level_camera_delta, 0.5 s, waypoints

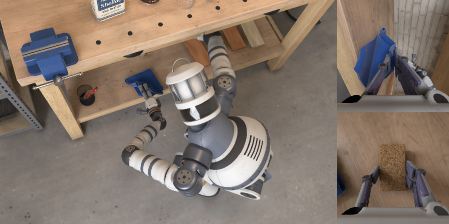R -13 1633 1032, -50 87 2, 5 1 100, 61. L -4 1586 758, -37 18 91, -7 -98 17, 7. Camera 1664, 7 93 37, 100 -8 0

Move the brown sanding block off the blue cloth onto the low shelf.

R500500500500500500521 L500500500500500500499
